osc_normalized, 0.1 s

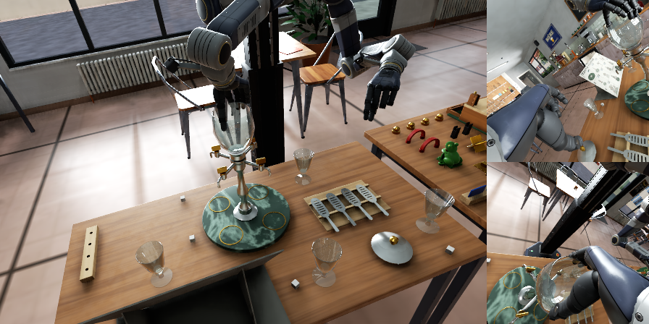R 423 -285 395, 0 -1 -100, -88 48 0, 96, tips 15 -12 123, 21 108 123, 4 103 126, -12 101 123, -28 99 105. L 501 97 331, 32 -38 -86, -56 66 -50, 48, tips 15 -4 124, 15 -89 125, 6 -43 74, -10 -40 66, -21 -39 59. Base. Camera 1110 -420 765, -78 18 -61, 30 95 -10

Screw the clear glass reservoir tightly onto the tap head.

[0.000, 0.000, 0.007, 0.000, 0.000, 0.000, -0.81, 0.000, 0.000, 0.000, 0.000, 0.000, 0.000, 0.000, 0.000, 0.000, 0.000, 0.000, 0.000, 0.000, 0.000, 0.000, 0.002, -0.003, -0.001, 0.000, 0.000, 0.000, 0.01, 0.000, 0.000, 0.000, 0.000, 0.000, 0.000, 0.000, 0.000, 0.000, 0.000, 0.000, 0.000, 0.000, 0.000, 0.000, 0.000, 0.000, 0.000]
